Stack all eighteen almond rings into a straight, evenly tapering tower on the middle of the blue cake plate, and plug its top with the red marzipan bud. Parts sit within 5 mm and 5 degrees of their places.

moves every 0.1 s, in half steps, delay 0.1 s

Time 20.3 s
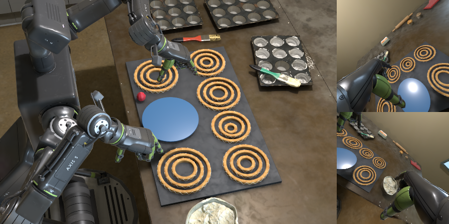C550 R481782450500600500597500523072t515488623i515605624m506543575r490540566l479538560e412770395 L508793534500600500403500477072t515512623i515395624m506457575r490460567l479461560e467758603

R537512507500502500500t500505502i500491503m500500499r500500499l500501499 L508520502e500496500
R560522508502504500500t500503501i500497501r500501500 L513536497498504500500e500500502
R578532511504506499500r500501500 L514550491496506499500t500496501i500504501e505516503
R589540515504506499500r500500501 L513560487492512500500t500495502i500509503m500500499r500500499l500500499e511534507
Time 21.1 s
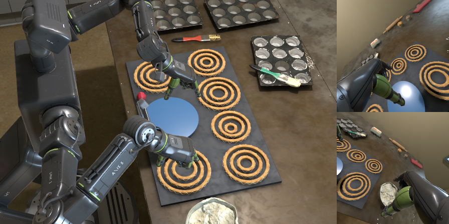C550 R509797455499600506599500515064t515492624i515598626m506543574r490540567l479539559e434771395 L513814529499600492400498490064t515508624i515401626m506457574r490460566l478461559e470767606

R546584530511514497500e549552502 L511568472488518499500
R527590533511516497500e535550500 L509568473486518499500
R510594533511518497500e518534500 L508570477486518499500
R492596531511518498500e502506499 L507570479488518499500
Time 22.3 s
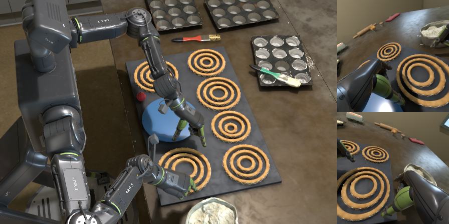C550 R508855469508595529598499478065t515492624i515599626m506543574r490540567l479539559e446788395 L519856514494595471403501524064t515508624i515402626m506457574r490460566l478461559e472802607

hold
hold
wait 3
L496496501
R498494501 L495494503
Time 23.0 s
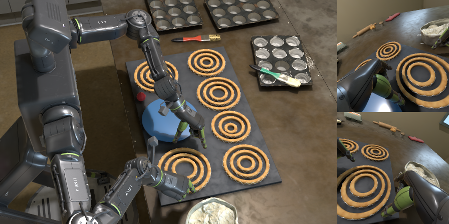C550 R508856469508595529597499477065t515492624i515599626m506543574r490540567l479539559e447788395 L519857514494595470403501523064t515508624i515402626m506457574r490460566l478461559e472802607

Le502490499
hold
hold
hold
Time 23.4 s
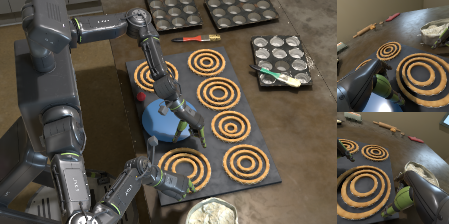C550 R508856469508595529597499477065t515492624i515599626m506543574r490540567l479539559e446788395 L519857514494595471403501523064t515508624i515402626m506457574r490460566l478461559e472801607

R500514502 L500514500
R499528504 L500528500
R499530504 L498530500
R500522502 L498520500
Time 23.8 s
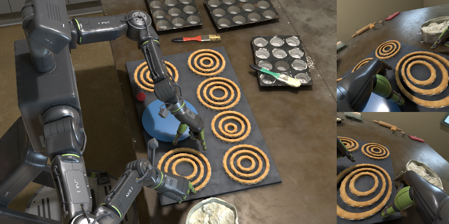C550 R509861469508595529597499477065t515492624i515599626m506543574r490540567l479539559e447792395 L519861514494595471403501523064t515508624i515402626m506457574r490460566l478461559e472804606

R500514502 L498512501
R499508504 L496508499
R501504513 L494502490
R502502519 L495500480
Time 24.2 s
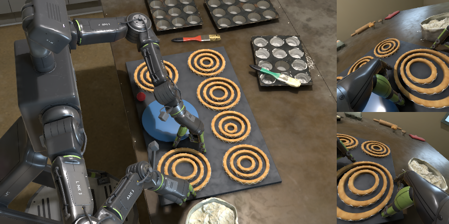C550 R509863470507595529597499477065t515492624i515599626m506543574r490540567l479539559e448797396 L519864513494595470403501523064t515508624i515402626m506457574r490460566l478461559e472806605

R502500517 L496498483t500499500
R501500513502500499500t500501500 L498498489
R500500508511500497500 L497496495489500503500
R499500504522500493500i501502500 L496496499476500505500t503494502i501502501m500500499r500500499l501500499
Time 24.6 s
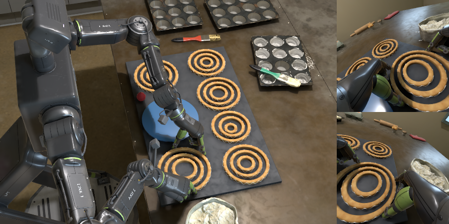C550 R510864472508595530597499477067t512490623i513601625m506543574r490540567l479539559e449800396 L519864511494595470403501523066t512510623i514401626m506457574r490460566l478461559e472806603

R497496503529500492500t503504502i502502500 L498494501470500505500t504495502i501501501m500500497r500500497l501500498
R495492505531500493500t504505502i503501500 L498490501469502507500t503499501i501498500e483518529
R495480503531498493500t505505502 L498480501469502507500t504497501i501501501m500500499r500500499e485510527
R495468503529498492500t504506502i502496501r500500499 L496470499472500506500t505495501i502505501m500500498r500499499l500500499e486506525
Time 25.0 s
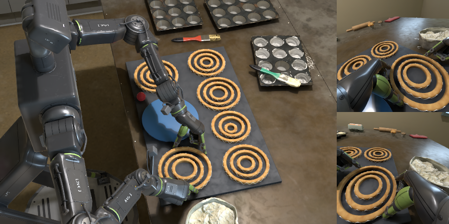C550 R510862472513587548597499476068t512491624i514603624m506543574r490540567l479539559e447790395 L519862511489587452403501523066t512509624i513399625m506457571r490460563l479461557e469810609

R493460504517498496500t503508502i501493502m500500497r500500497l500500498 L493462496481500504500t505495502m500500497r500499498l500499498e494494515
R494458507t502507502i501494502 L491458494i501504501e500486508
R498470510m500500497r500500497l501500497 L491470494t505495502i501500500r500500498
Ri502497501m500500497r500500497 L493486494
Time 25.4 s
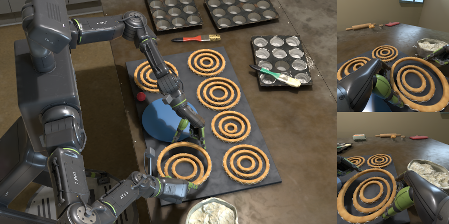C550 R509855472514581556597499477068t511490623i513602625m506543571r490540564l478539557e445777396 L519855511488581443403501522066t512511623i513402626m506457568r490459561l479460555e467809613

Rt505508503m500500497r500500497l501501498 Lt505492503i502501501
Li502502501m500499499l500500499
R496496509m500501498r500501498l500501498 L495494497r499499499
R492494525 L491488512t506494502i502504501m500500499l500500499
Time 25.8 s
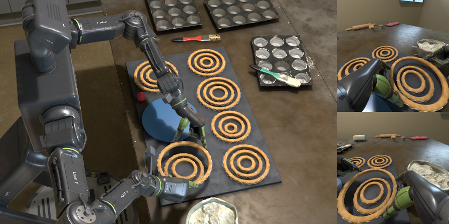C550 R510854472514581556597499477067t511491624i513602625m506544568r490540561l479540555e445777396 L519854511488581443403501523066t511509624i513400625m506456568r490459560l479460555e467809613

R491490545502498499500 L486484534498500500500m500500499r500499499
R491488570502492499500 L476484558498492500500
R493490587502484500500 L465488576498484500500t506496502i502504502
R491494599502478500500 L459494587498482501500t506497501i502503501m500500501e444504571
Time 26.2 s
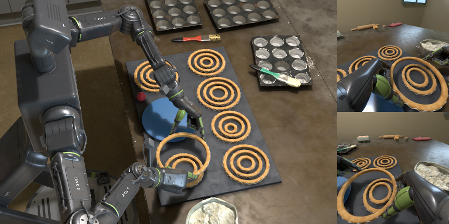C550 R509853484511581558598499482068t510491623i513602625m506545567r490541560l479541554e447793395 L515852523492581442401502516067t511509624i513399625m506456567r490458560l478460554e460809624

R489496604502476500500 L457498593498480501500i502502501r500501501l500500501e436502571
R491496607500476500500 L459500595498480500500t506495502i502503501m500500502e425504570
R494498610500476498500 L459504595498480500500t506493503i502503501m500500501e421502565
R491502613502476499500 L459506595500478502500m500500499r500499499l501500499
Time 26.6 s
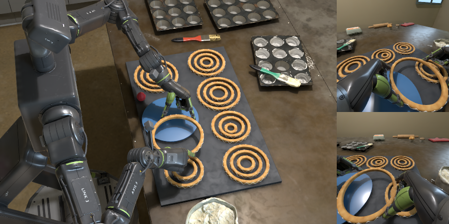C550 R507853502503581558600499496068t510491623i513602625m506545567r490541560l479541554e452816402 L509852542500581441400502503067t512510623i513400625m506456568r490459560l478460555e449809636

R490506611502476500500t507508503i502496502m500500499r499501499 L460510591500480502500t506494502
R489508598502480500500 L463512577498484500500t507496501i502503501
R489512580502484500500 L469516560498488500500t507495502i502504501
R491516555 L478518538498494500500t506497501i502503501m500500501r499501501l500500501
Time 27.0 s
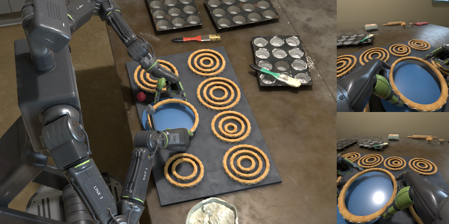C550 R506855523494581558599499511067t510492624i512603624m506545566r490542559l479541554e463834418 L502855562508581442401501488067t511509624i512398625m506456567r490458559l479460554e431808648

R492518533 L489516520498498500500t506498501i502503501m500500502
R494512517t507506502 L495508505t505498501i502502501m500500503r500501502l500501502
Rt507505502m500500501 Li503502501r500500502l500501502
Ri502495502 Lt505498501m500501502r500500502
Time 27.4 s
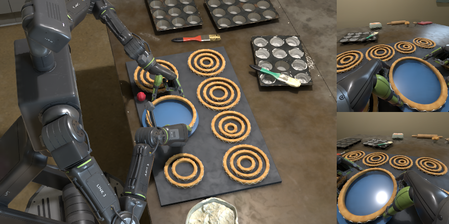C550 R506859528493581558599499514067t511492624i512604624m506544566r490542559l479541554e465840425 L500858567509581442401501486068t511510623i512398624m506456569r490459561l479460555e424808651

Rt506504502r500500501l500500501 L496498493t505498501i503502501m500501502r500500502l500500502
R495498505m500499501
R493502502t506506502i502494502 L494502490t504499501r500500502
R492506500t506507502 L493506488m500500501l501500501
R492508498m500500499r500500499l501500499 L495508488
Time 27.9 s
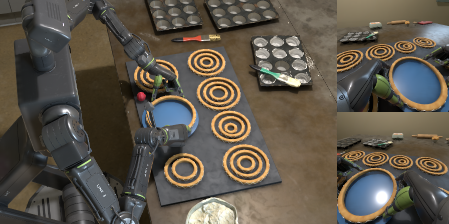C550 R505859528493581558599499514067t511491624i512603624m506544568r490542560l478541555e464840425 L500859567509581442401501486068t511510623i512397624m506457572r490459564l478461558e424809651

R494506499t505507502 L497506489t505495502i503505502l501500500
R496504501t504505502i502495502 L498504491t505494502i503507502m500499498r500500498l500500498
Rt503503501i502497501 L497500495t504495502i502506502m500500498
R497500495t500501500i500499500 L496498501t501499501i501501501m500500499r500500499l500499500
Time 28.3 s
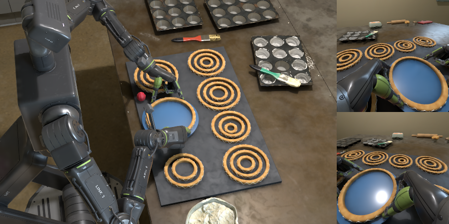C550 R505860527493581558599499514068t513491624i513603624m506544567r490541559l479541554e463840424 L500861567509581442401501486068t512510623i513398624m506456571r490459563l479461557e424810651

R497498489t500499500i500501500 L494498509t499501499i500498499m500501502r500500502l500500502
R497496485t499498499i500505498 L495496513t499503499i499496499m500500502r500500502
R499496485t499496499i500507498 L495496513t499504499i499494498m500500501
R498496489t501497499i501505498m500500503r500500502l500499502 L498496508t500503499i500494498
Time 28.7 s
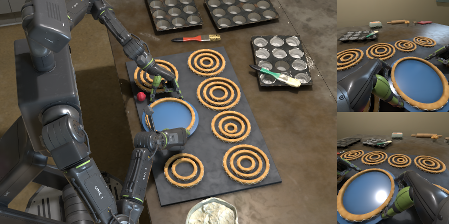C550 R505860525492581559599499514068t513489623i513602625m506544567r490541559l479541554e462838422 L499860569509581441401501486070t511512623i513396624m506457572r490459565l478461559e422809651

Ri502503499m500500505r500498503l500500503 Lt502500500i501498499m500500501r500500501
Rt502500500m500500506r500498504 Lt503499501i502500501
Rl500500503 L498498500i502501501m500500502l501500501
Rm500500503r500500502
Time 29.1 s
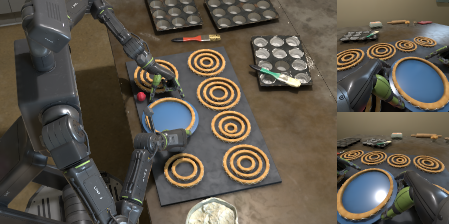C550 R505860524492581559599499514072t514487623i515606623m506544573r490539563l478541557e462837420 L499860569509581442401501486073t514513623i514393623m506457573r490459565l479461559e421808652

Rr500500502 Lt501499500
hold
R499500498r500501501l500499501 L499500498e504494501
Rr500501501
